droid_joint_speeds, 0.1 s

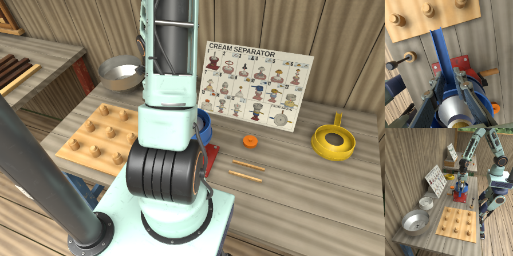R joints -10 33 25 122 -26 32 -36, 374 212 174, -1 0 -100, 100 0 -1, 22. Torso joints 408. Base. Camera -175 -155 815, 61 30 -73, 37 -92 -7

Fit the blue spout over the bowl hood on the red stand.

[0.00, 0.00, 0.00, 0.01, -0.01, -0.01, 0.01, 0.93, 0.000, 0.000, 0.000, 0.00]
